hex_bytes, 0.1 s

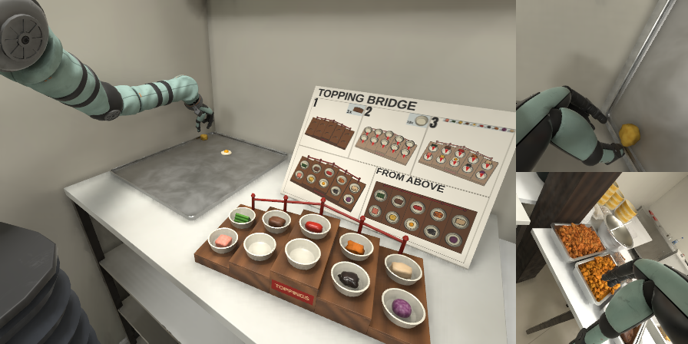R -111 110 -165, 0 100 0, 96 0 -29, 81, tips 13 -10 103, 18 89 104, 3 89 105. L -209 340 981, -24 95 19, -62 0 -78, 21, tips 13 -16 105, 13 -63 106, 6 -36 63. Base. Camera 394, 0 48 88, 100 -1 0

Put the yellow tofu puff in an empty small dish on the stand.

8008008008008008000008008008008008008008008008008087FA818800800800BEC800800800800800800800800800800800800
